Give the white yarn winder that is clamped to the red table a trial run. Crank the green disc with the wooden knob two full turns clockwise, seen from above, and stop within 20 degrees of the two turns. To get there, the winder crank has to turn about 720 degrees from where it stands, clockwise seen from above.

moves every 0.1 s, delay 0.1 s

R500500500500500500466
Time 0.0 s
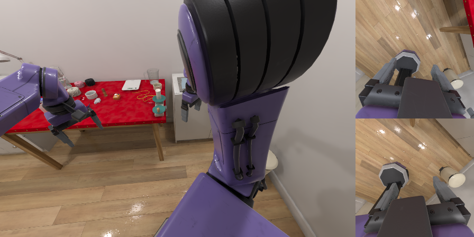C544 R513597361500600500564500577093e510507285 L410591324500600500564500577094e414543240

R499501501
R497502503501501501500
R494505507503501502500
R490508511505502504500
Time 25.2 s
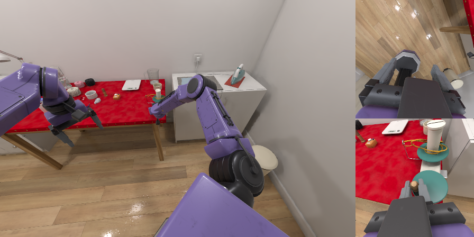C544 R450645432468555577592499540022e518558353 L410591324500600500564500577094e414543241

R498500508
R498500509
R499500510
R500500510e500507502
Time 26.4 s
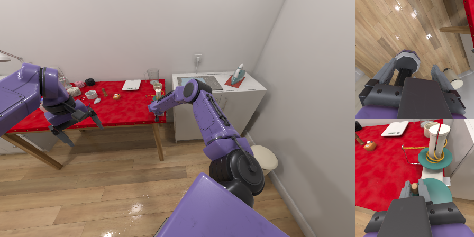C544 R448645439467555577592499540022e515563353 L410591324500600500564500577094e415543241

R506500509
R506500508
R507500509
R508500509
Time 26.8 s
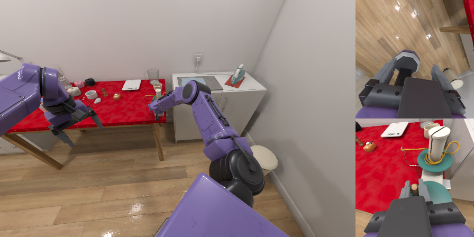C544 R449645442467555577592499540022e515564353 L410591324500600500564500577094e415543241

R509500508
R510500508
R511500507
R512500507
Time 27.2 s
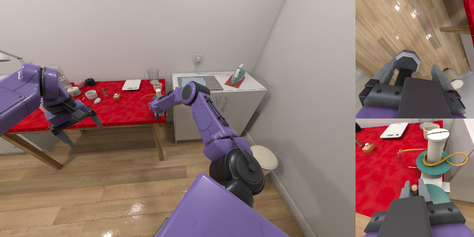C544 R449645444467555577592499540022e515565353 L410591324500600500564500577094e415543241

R513500507
R514500506
R514500504
R512500503
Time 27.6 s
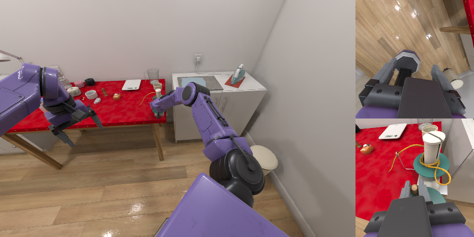C544 R451645446467554577592499540022e515566353 L410591324500600500564500577094e415543240

R512500502
R511500502 L501499499
R511500501
R511500501
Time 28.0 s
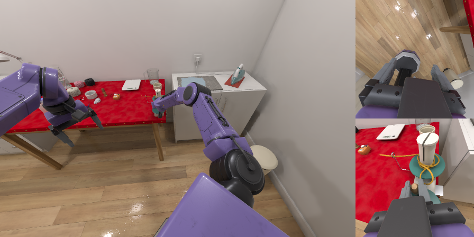C544 R453645448468555577592499539022e516566354 L410591324500600500564500577094e415543240

R511500501
R511500501
R509500501
R509500501
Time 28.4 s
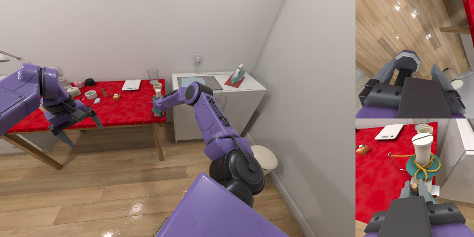C544 R456645448467555577592499539022e518565354 L410591324500600500564500577094e415543240

R510500500
R511500500
R511500499
R510500499
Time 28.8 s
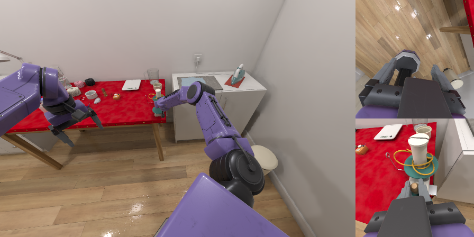C544 R459645449468555577592499539022e520565355 L410591324500600500564500577094e415543241

R509500498
R509501497
R509501497
R509501496
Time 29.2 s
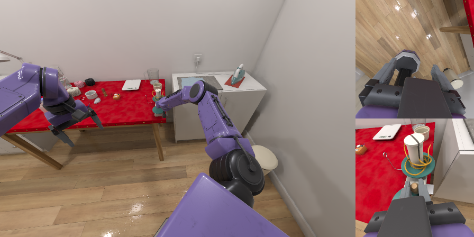C544 R461645448468555577592499539022e523564355 L410591324500600500564500577094e415543241

R509500496
R509500496
R509500495
R509500495
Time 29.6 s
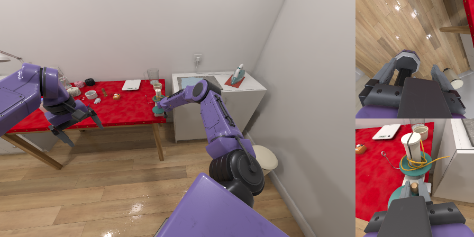C544 R464645447468555577592499539022e526564355 L410591324500600500564500577094e415543241

R508500494
R507500494
R507501494
R507501494
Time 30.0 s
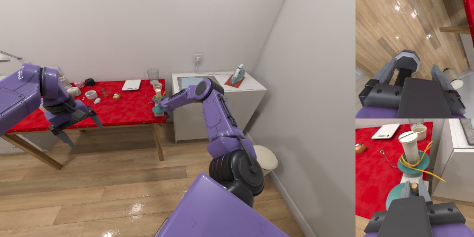C544 R465645445468555577592499539022e529563355 L410591324500600500564500577094e415543240

R507501493
R507500493
R506500493
R506500493
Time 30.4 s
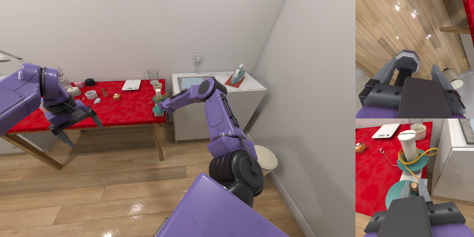C544 R467645443468555577592499539022e531562355 L410591324500600500564500577094e415543241

R505500493
R506500491
R505500491
R505500492
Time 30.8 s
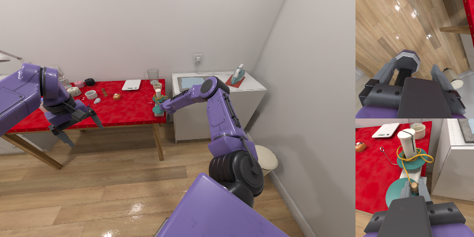C544 R468645441468555577592499539022e533561355 L410591324500600500564500577094e415543241

R504500492
R504500492
R504500491
R504500491
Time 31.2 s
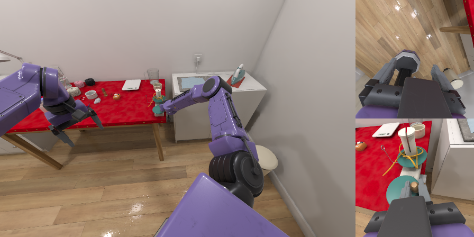C544 R469645439468555577592499539022e535560355 L410591324500600500564500577094e415543240

R504500491
R504500491e509499499
R504500491
R504500491
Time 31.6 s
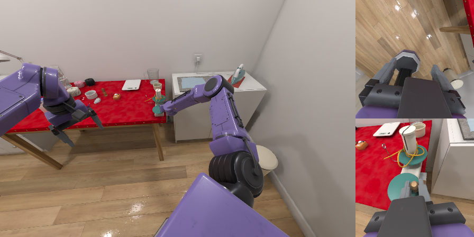C544 R469645436468555577592499539022e537560354 L410591324500600500564500577094e415543240

R503500491 L501499499
R502500490
R502500490
R502500490
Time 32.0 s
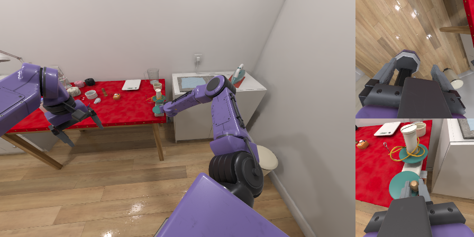C544 R469645435467554577592499539022e538560354 L410591324500600500564500577094e415543240

R501500490
R501500490
R500500490
R499500489
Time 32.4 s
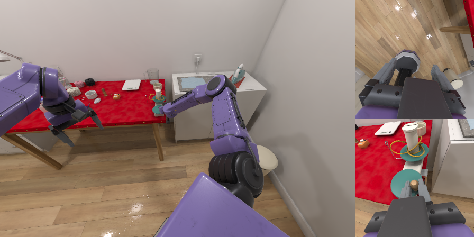C544 R468645432467554577592499539022e538559354 L410591324500600500564500577094e415543240

R498500490
R498500491
R497500491 L501499499
R496500491
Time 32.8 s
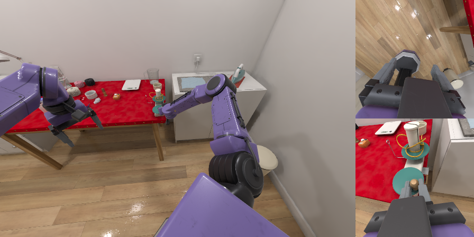C544 R467645430468555578592498539022e537558354 L410591324500600500564500577094e415543240

R495500492
R494500492
R493500493
R492500493
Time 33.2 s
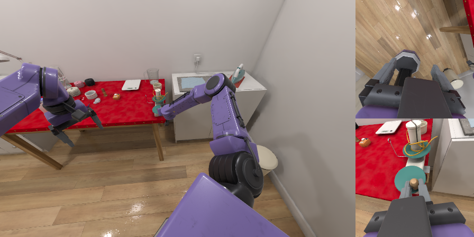C544 R466645428468555578592498539022e536558354 L410591324500600500564500577094e414543240

R491500495
R490500495
R490500496
R490500497
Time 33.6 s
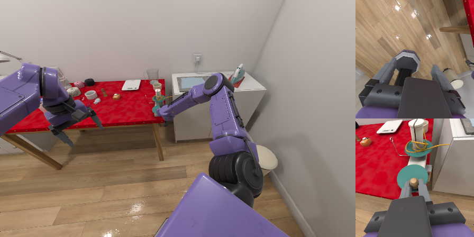C544 R464645427469555578592499538022e534558354 L410591324500600500564500577094e414543241

R489500498
R489500499
R489499499
R491499500
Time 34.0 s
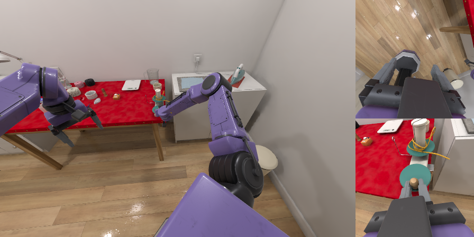C544 R461645426469555577592498538022e532557354 L410591324500600500564500577094e414543241

hold
hold
hold
hold
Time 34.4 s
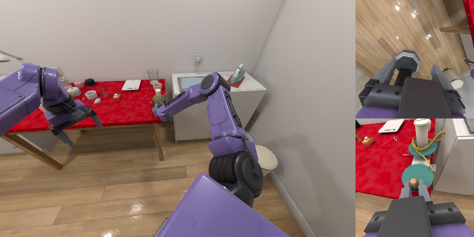C544 R461645426469555577592498538022e531557354 L410591324500600500564500577094e414543241

hold
hold
hold
hold
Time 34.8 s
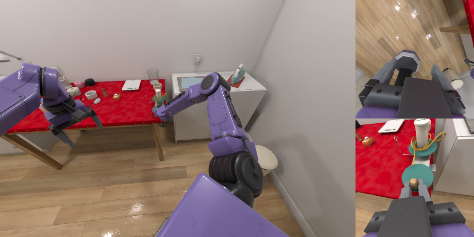C544 R461645426469555577592498538022e531557354 L410591324500600500564500577094e414543241

hold
hold
hold
hold
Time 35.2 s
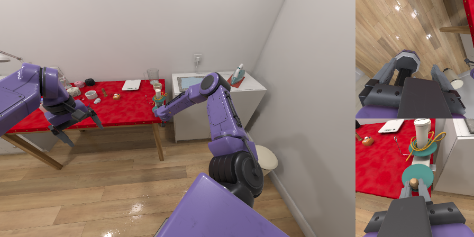C544 R461645426469555577592498539022e531557354 L410591324500600500564500577094e414543241

hold
hold
R500500500500500500500
hold
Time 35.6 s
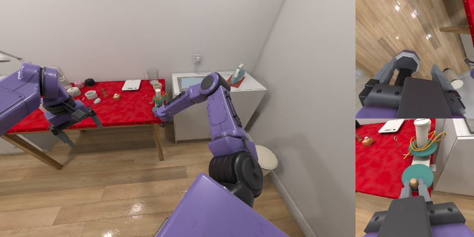C544 R461645426469555577592498539022e531557354 L410591324500600500564500577094e414543241

hold
R499500500
R499500500500500500538
L500500500
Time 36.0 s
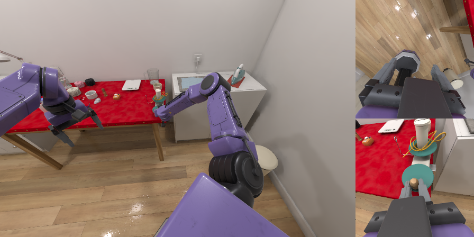C544 R461645426469555577592498538022e531557354 L410591324500600500564500577094e414543241

hold
hold
R500500500500500500534
R500498498
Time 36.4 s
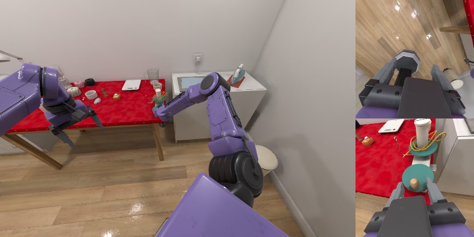C544 R461645426469555577592498538075e531557354 L410591324500600500564500577094e415543241

R499494496500499500500
R501488492
R504481488
R508474482
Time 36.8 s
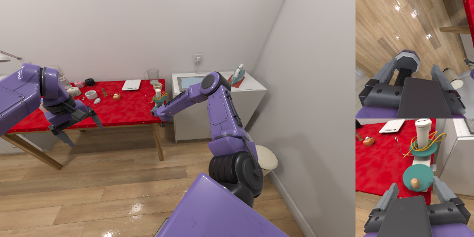C544 R461643425468555577592498539094e533555353 L410591324500600500564500577094e415543240

R511468477
R513463473
R514459470e533473484
R514458470e532474482
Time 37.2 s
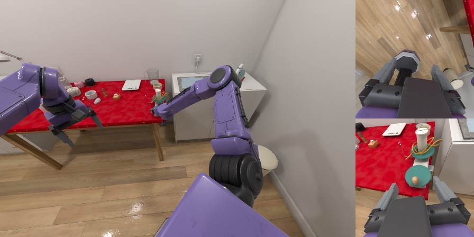C544 R464633417468555577592499539094e542547350 L410591324500600500564500577094e414543241

R513459470500500500500e530474480
R513463473
R512467475
R510474481
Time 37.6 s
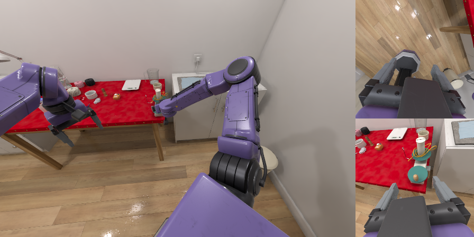C544 R468620408467555577592499540094e551539343 L410590324500600500564500577094e414543241

R507480486
R504488492
R502494496
hold
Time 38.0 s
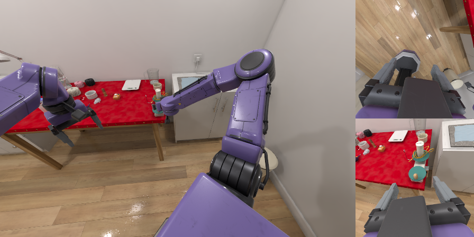C544 R471613404468555577592499540094e553535340 L410590324500600500564500577094e414543241

hold
hold
hold
hold
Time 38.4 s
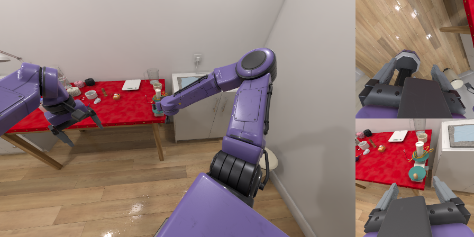C544 R471613403468555577592499539094e553535340 L410590324500600500564500577094e415543241

hold
hold
hold
hold
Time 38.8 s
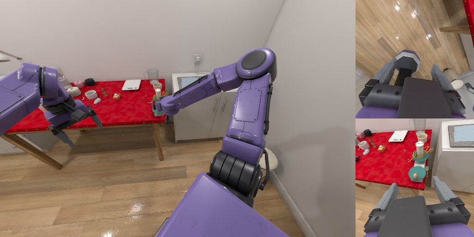C544 R471613403468555577592499539094e553535340 L410590324500600500564500577094e415543241

done
